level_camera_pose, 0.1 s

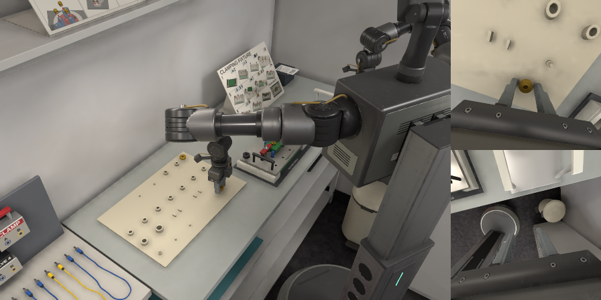R 563 842 1348, 0 100 0, 57 0 82, 44. L -21 1018 1022, 0 100 0, 42 0 91, 37. Base. Camera 1043, 0 63 78, 100 0 0
R641711587500600500557500582044 L495755505500600500542500591037 B500500500

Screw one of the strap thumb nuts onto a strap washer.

L495755505500600500542500591000
